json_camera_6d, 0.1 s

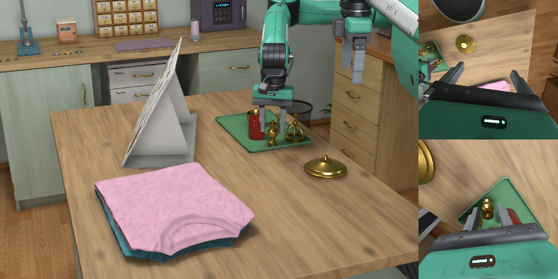R 180 -34 1614, 2 92 38, -98 -6 20, 44. L 312 -152 1243, 2 92 38, -4 38 -92, 110. Camera 646, -2 -92 -38
{"right": {"position": [0.180, -0.034, 1.614], "rotation": [-0.212, 0.375, -0.902, -0.977, -0.063, 0.204], "gripper": 0.044}, "left": {"position": [0.312, -0.152, 1.243], "rotation": [0.999, -0.006, -0.042, -0.036, 0.382, -0.923], "gripper": 0.110}}

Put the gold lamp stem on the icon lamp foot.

{"right": {"position": [0.180, -0.021, 1.620], "rotation": [-0.212, 0.375, -0.902, -0.977, -0.063, 0.204], "gripper": 0.042}, "left": {"position": [0.312, -0.152, 1.243], "rotation": [0.999, -0.005, -0.041, -0.036, 0.381, -0.924], "gripper": 0.110}}
